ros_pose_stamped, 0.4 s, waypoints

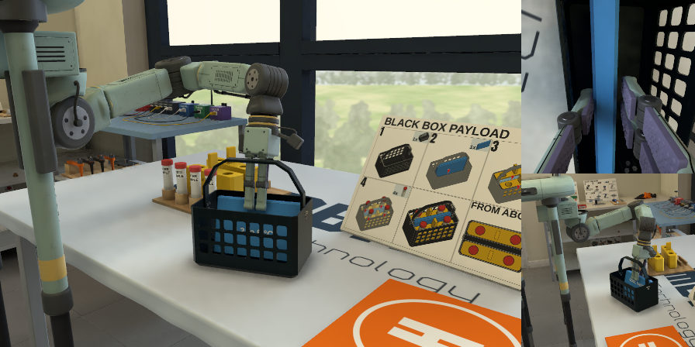R 444 -354 120, -23 -8 -97, -92 -30 25, 27. Base. Camera -305 -938 414, 77 59 -24, 61 -79 -1
pose: {position: {x: 0.4439, y: -0.3545, z: 0.1199}, orientation: {x: 0.803, y: -0.583, z: -0.071, w: 0.102}}
gripper: {position: 0.0265}
base: {forward: 0.0000, left: 0.0000, turn_left: 0.000}

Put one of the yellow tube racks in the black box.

pose: {position: {x: 0.4224, y: -0.3604, z: 0.1306}, orientation: {x: 0.772, y: -0.560, z: -0.175, w: 0.245}}
gripper: {position: 0.0339}
base: {forward: -0.0001, left: 0.0000, turn_left: 0.000}
